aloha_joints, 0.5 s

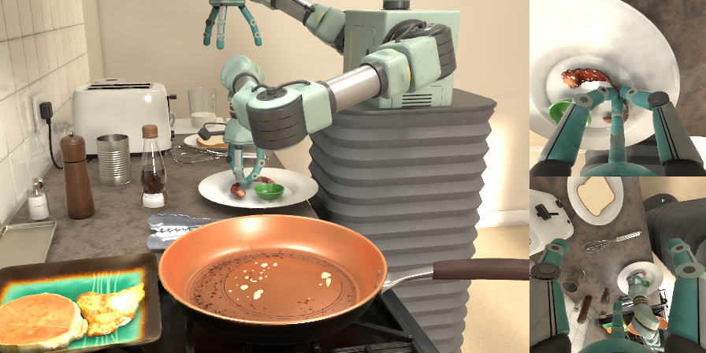R joints 122 42 -87 109 -107 131 74, 401 -193 320, 0 0 -100, -64 77 0, 142, tips 0 -82 147, 71 41 147, -71 41 147. L joints 74 26 -81 119 -144 122 -6, 397 71 27, 0 0 -100, 57 -82 0, 1, tips 0 12 146, 6 -4 146, -5 -4 146. Torso joints 405. Camera 537 1202 414, -16 -94 -32, -99 16 0
[1.290, 0.449, -1.411, 2.078, -2.513, 2.132, -0.103, 0.01, 0.000, 0.012, 0.146, 0.006, -0.004, 0.146, -0.005, -0.004, 0.146, 2.121, 0.728, -1.512, 1.902, -1.867, 2.292, 1.295, 1.00, 0.000, -0.082, 0.147, 0.071, 0.041, 0.147, -0.071, 0.041, 0.147, 0.405]

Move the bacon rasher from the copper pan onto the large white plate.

[1.279, 0.452, -1.418, 2.075, -2.521, 2.121, -0.103, 0.00, 0.000, 0.003, 0.142, -0.004, 0.003, 0.139, 0.006, 0.003, 0.139, 2.121, 0.728, -1.512, 1.902, -1.867, 2.292, 1.295, 1.00, 0.000, -0.082, 0.147, 0.071, 0.041, 0.147, -0.071, 0.041, 0.147, 0.405]
